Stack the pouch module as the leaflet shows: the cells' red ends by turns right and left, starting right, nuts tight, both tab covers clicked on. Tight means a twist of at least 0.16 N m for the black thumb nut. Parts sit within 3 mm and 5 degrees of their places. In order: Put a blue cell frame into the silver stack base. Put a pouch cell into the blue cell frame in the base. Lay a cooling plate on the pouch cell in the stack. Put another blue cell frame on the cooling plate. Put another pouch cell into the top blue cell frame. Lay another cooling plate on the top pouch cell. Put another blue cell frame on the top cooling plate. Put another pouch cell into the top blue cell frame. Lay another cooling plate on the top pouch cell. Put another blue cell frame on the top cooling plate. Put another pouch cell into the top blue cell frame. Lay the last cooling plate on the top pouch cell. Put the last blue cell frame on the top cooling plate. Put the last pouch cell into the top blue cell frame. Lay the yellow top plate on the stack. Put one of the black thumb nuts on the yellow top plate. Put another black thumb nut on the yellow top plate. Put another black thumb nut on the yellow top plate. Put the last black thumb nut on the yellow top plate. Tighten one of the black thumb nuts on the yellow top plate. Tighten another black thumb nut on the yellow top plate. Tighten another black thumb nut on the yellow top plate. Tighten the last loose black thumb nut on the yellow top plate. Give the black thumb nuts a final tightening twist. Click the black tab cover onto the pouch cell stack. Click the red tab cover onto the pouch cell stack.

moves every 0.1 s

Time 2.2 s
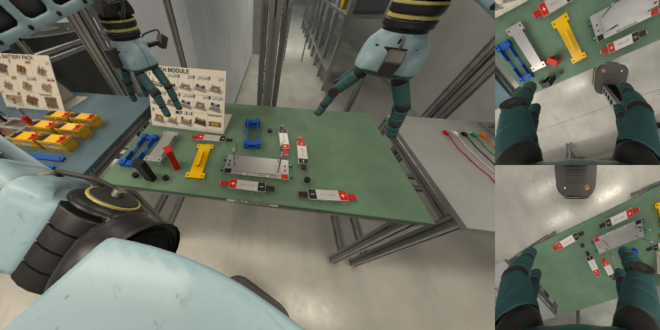C550 R554541320498600500416498554112t519434631i519566631m481566631r481434631e582522260 L441554354503600499584497446112t519566631i519434631m481434631r481566631e397520293 E532550

R500500498 L500499498
R500497498 L500496498
R500490498e498491501 L500489498e501491501
R500480498e498482501 L501480498e501482501
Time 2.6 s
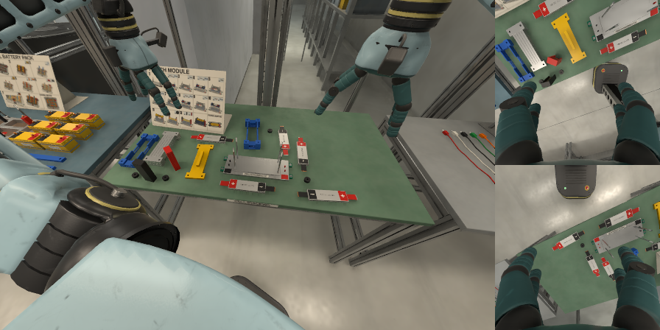C550 R554540320498600500416498554112t519434631i519566631m481566631r481434631e582523260 L441553354503600499584497446112t519566631i519434631m481434631r481566631e397520293 E532550

R501472498e498474501 L501473498e501474501
R501470498e498471501 L501470498e501472501
R501472498e499472501 L500472498e500472501
R500480498e501478501 L500479498e499478501
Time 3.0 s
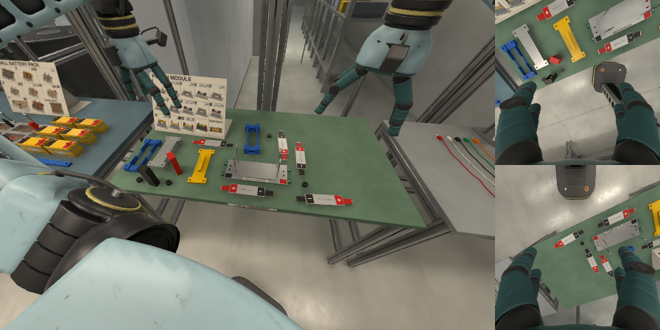C550 R554540320498600500416498554112t519434631i519566631m481566631r481434631e581523260 L441553354503600499584497446112t519566631i519434631m481434631r481566631e397521294 E532550

hold
hold
hold
hold
hold
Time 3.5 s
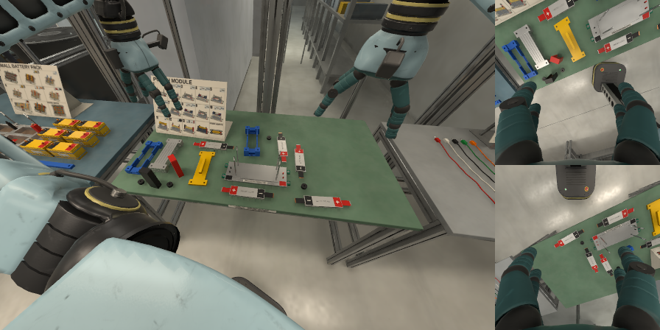C550 R554541320498600500416498554112t519434631i519566631m481566631r481434631e582523260 L441554354503600499584497446112t519566631i519434631m481434631r481566631e397520293 E532550

L500499498 B502502502
B509508511
B520517523
B530527535
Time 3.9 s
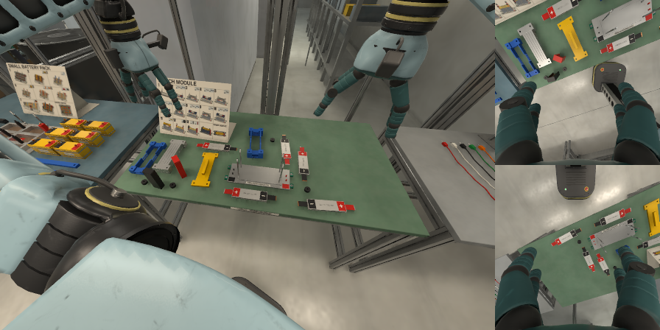C549 R554541321498600501416498554112t519434631i519566631m481566631r481434631e581523263 L441553355502600500584498446112t519566631i519434631m481434631r481566631e396520297 E532550

B537535544
B541539550
B543541553
B542539551
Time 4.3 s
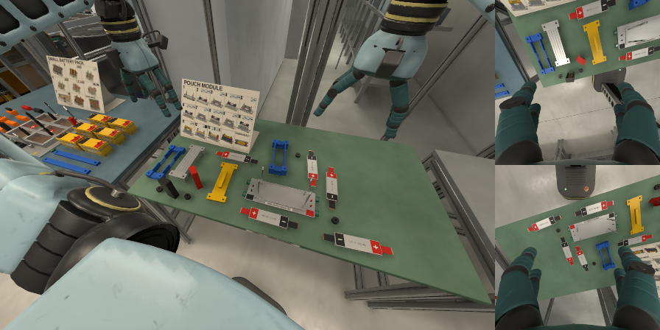C550 R554542321498600500416498554112t519434631i519566631m481566631r481434631e581523259 L441554354503600498584497446112t519566631i519434631m481434631r481566631e396520293 E532550

B537535545
B530528537
B521520526
B511510513
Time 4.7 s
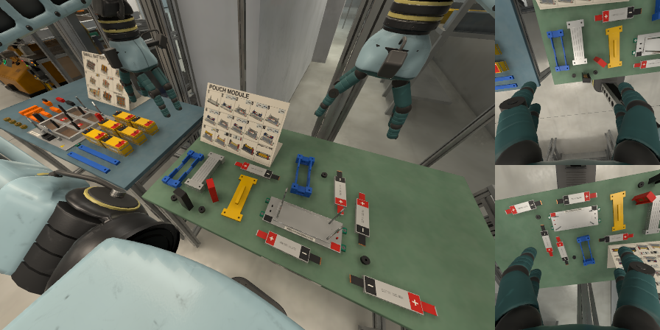C550 R554541319498600500416499554112t519434631i519566631m481566631r481434631e583522258 L441554353503600499584497446112t519566631i519434631m481434631r481566631e397520291 E532550

hold
hold
hold
hold
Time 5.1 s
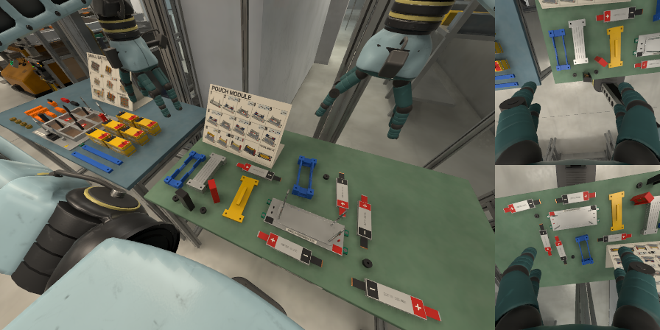C549 R554541320498600500416498554112t519434631i519566631m481566631r481434631e582523261 L441553354502600499584498446112t519566631i519434631m481434631r481566631e396520294 E532550

hold
R499500502
hold
hold
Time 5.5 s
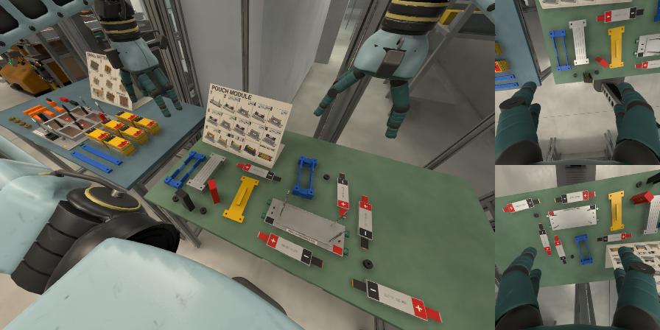C550 R554541320498600500416498554112t519434631i519566631m481566631r481434631e582522260 L441554354503600499584497446112t519566631i519434631m481434631r481566631e397520293 E532550

hold
hold
hold
hold
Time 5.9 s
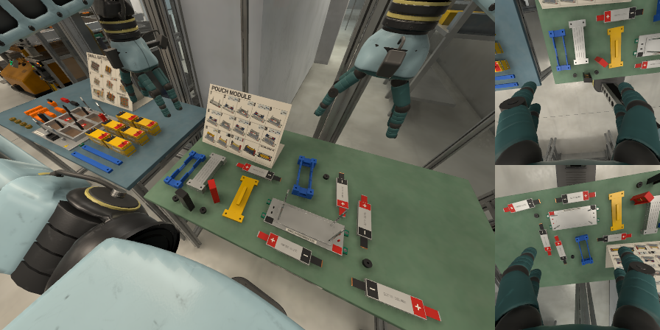C550 R554541320498600500416498554112t519434631i519566631m481566631r481434631e582523260 L441554354503600499584497446112t519566631i519434631m481434631r481566631e397520294 E532550

E488502
E462506
E429510
E404514
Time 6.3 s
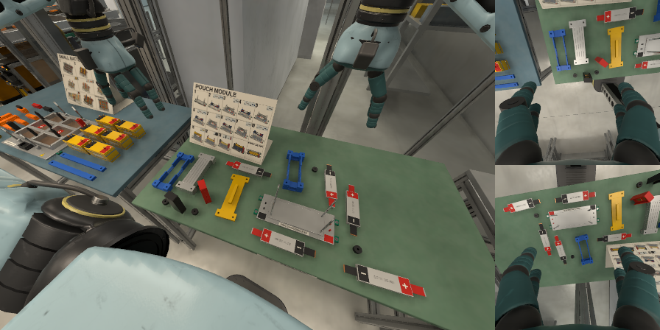C551 R542541327498600500410498543112t519434631i519566631m481566631r481434631e578522271 L426553345503600499590497457112t519566631i519434631m481434631r481566631e390520280 E525551

E397515
E410513
E441509
hold
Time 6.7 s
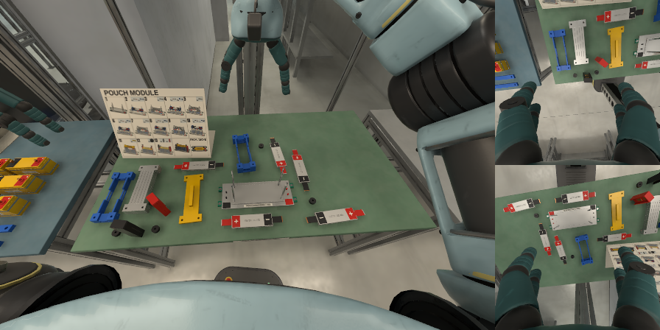C554 R503540337498600499400498505112t519434631i519566631m481566631r481434631e557521298 L388552309503600500600497495112t519566631i519434631m481434631r481566631e380519235 E502554

hold
hold
hold
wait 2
L499508500t500495500i500505500m500505500r500495500e502497499
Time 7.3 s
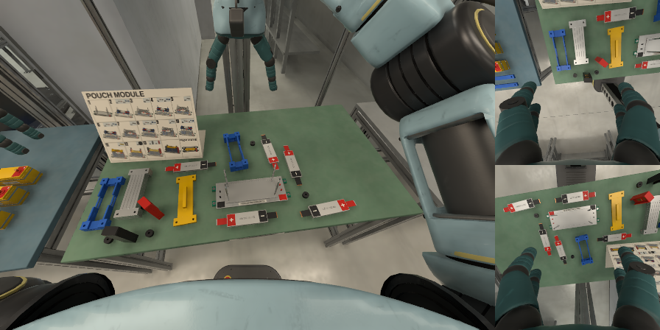C554 R499540337498600499400498501112t519434631i519566631m481566631r481434631e555521301 L385552305503600500600497499112t519566631i519434631m481434631r481566631e380519230 E500554

L496518503500499500500t500488500i500512500m500512500r500488500e503495499
L492532508500498500500t500488500i500512500m500512500r500488500e500499502
L489542513t500489500i500511500m500511500r500489500
L488546514500498500500t500489500i500511500m500511500r500489500
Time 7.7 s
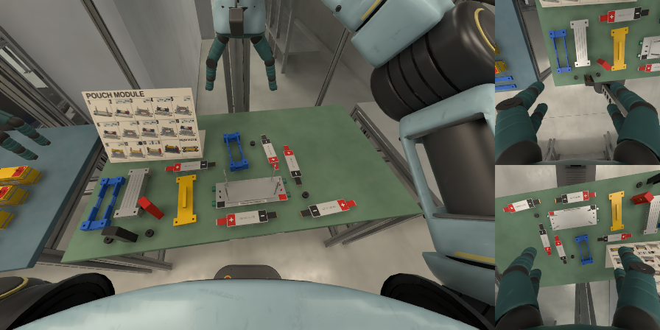C554 R499540337498600499400498501112t519434631i519566631m481566631r481434631e554521301 L383561308503600500600497501090t519553631i519446631m481446631r481554631e380519231 E500554

L488544512t500497500i500504500m500504500r500496500
L489540510501498501500t500487500i500521500m500521500r500479500
L490537509501498501500t500497500i500504500m500504500r500496500
L490537508501498501500i500502500m500502500r500498500e493518509
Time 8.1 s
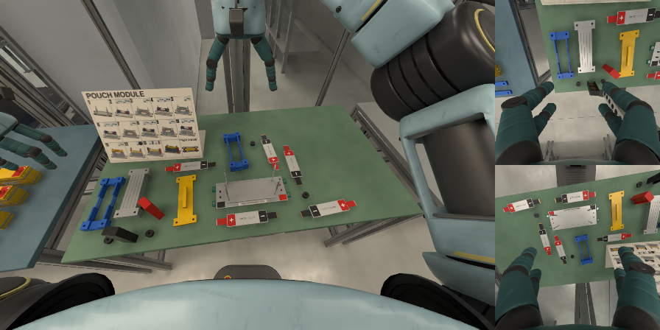C554 R499540337498600499400498501112t519434631i519566631m481566631r481434631e555521301 L379575312503600500600497503065t519542632i519460632m481460632r481540632e378523234 E500554

L489537509i500496499m500496499r500504499
L488538509501498500500
L487538510
L488539510500498501500i500499500m500499500r500501500
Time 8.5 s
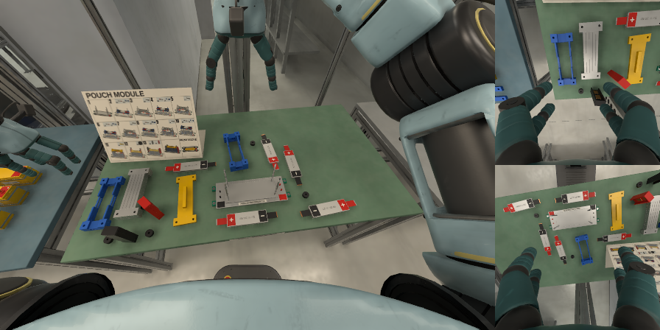C554 R499539337498600499400498501112t519434631i519566631m481566631r481434631e555521301 L375587315504600500600496505071t519544631i519457631m481457631r481543631e376528237 E500554

L488538510501498501500
L489538510501498501500
L489537509
L489537508501498501500
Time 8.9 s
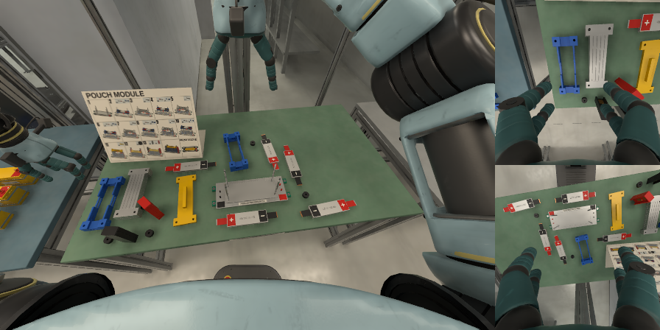C554 R499539337498600499400498501112t519434631i519566631m481566631r481434631e555521301 L370600319503600500600497507072t519544631i519456631m481456631r481544631e374536241 E500554

L489537508
L489538509500498501500
L490539510500498500500
L489541511500498500500
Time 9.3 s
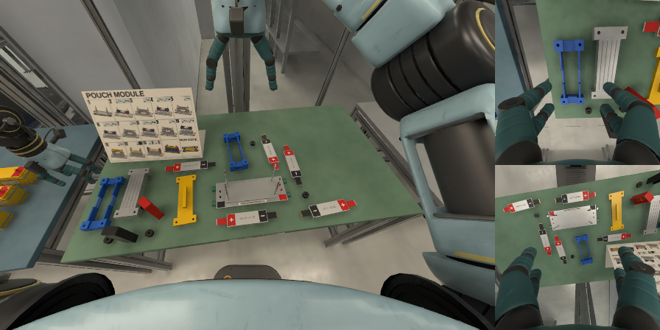C554 R499539337498600499400498501112t519434631i519566631m481566631r481434631e555521301 L366613322503600500600497509072t519544631i519456631m481456631r481544631e373548245 E500554

L489543512501498501500
L489541511501498501500
L490539510
L492537509500498501500
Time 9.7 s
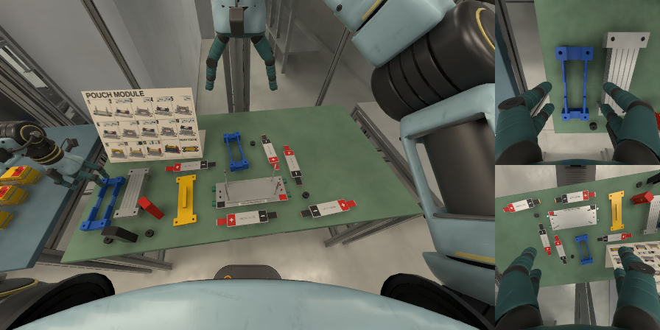C554 R499539337498600499400498501112t519434631i519566631m481566631r481434631e555521301 L362626326504600501599496511072t519544631i519456631m481456631r481544631e376562250 E500554

L494536507
L497526504
hold
hold
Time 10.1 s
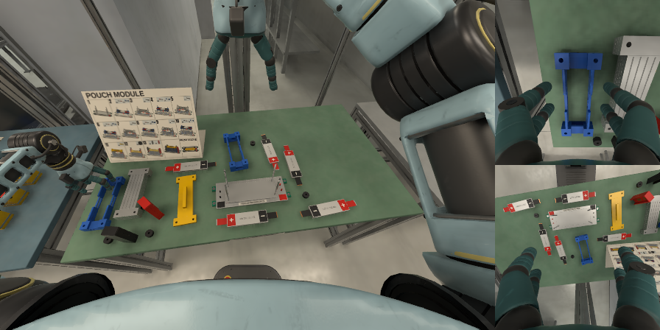C554 R499540337498600499400498501112t519434631i519566631m481566631r481434631e555521301 L361636328503600500599497512072t519544631i519456631m481456631r481544631e378569253 E500554

hold
L501499499
hold
L501503500
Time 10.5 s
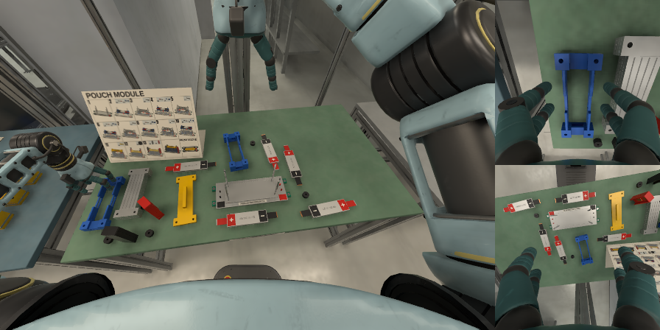C554 R499539337498600499400498501112t519434631i519566631m481566631r481434631e555521301 L360636328503600500599497512072t519544631i519456631m481456631r481544631e378569253 E500554

L501510502
L501517502
L500523501
L500523499
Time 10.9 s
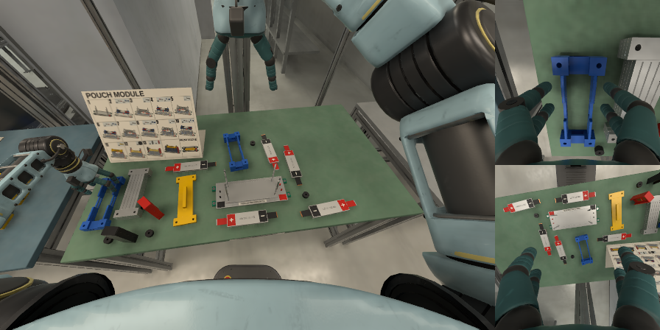C554 R499539337498600499400498501112t519434631i519566631m481566631r481434631e555521301 L360642329503600500599497512072t519544631i519456631m481456631r481544631e379572255 E500554

L501521499501500501500
L501514499
hold
hold
